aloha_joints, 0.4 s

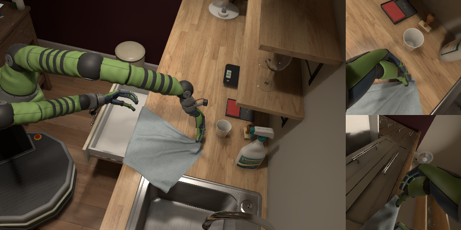R joints -46 104 42 66 -18 -35 -130, 328 628 898, 73 66 -18, -67 74 0, 33, tips 15 17 147, 23 64 144, 6 65 144. L joints 16 58 -63 62 59 47 51, 677 764 958, 64 -30 -71, 27 -77 57, 0, tips 13 -33 146, 23 -41 144, 6 -44 145. Torso joints 523. Camera 1200 160 2098, -48 40 -79, 54 84 10
[0.280, 1.005, -1.095, 1.080, 1.029, 0.815, 0.898, 0.00, 0.013, -0.033, 0.146, 0.023, -0.041, 0.144, 0.006, -0.044, 0.145, -0.797, 1.824, 0.735, 1.148, -0.317, -0.618, -2.272, 0.28, 0.015, 0.017, 0.147, 0.023, 0.064, 0.144, 0.006, 0.065, 0.144, 0.523]

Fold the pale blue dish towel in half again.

[0.280, 1.005, -1.095, 1.081, 1.030, 0.814, 0.898, 0.00, 0.017, -0.059, 0.142, 0.018, -0.027, 0.137, 0.006, -0.034, 0.139, -0.829, 1.889, 0.759, 0.954, -0.417, -0.506, -2.188, 0.28, 0.015, 0.017, 0.147, 0.023, 0.065, 0.144, 0.006, 0.065, 0.144, 0.523]
